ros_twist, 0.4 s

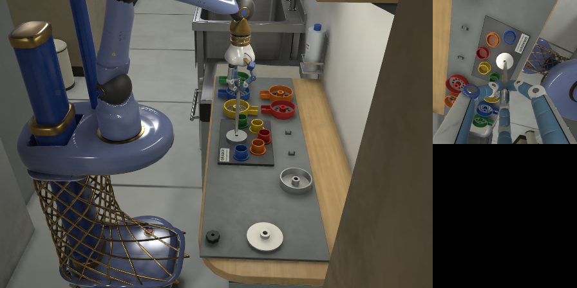R 454 21 1089, 0 0 -100, -99 16 0, 6, tips 0 -11 146, 9 6 146, -10 5 145. Base. Camera 433 -1151 1742, -3 80 -60, 100 4 0

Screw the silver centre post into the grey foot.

twist: {linear: {x: 0.003, y: -0.002, z: -0.007}, angular: {x: 0.00, y: 0.00, z: 0.00}}
gripper: {position: 0.000}
thumb: {thumb_x: 0.000, thumb_y: 0.000, thumb_z: 0.000}
index: {index_x: 0.000, index_y: 0.000, index_z: 0.000}
middle: {middle_x: 0.000, middle_y: 0.000, middle_z: 0.000}
cmd_vel: {linear: {x: 0.000, y: 0.000}, angular: {z: 0.000}}
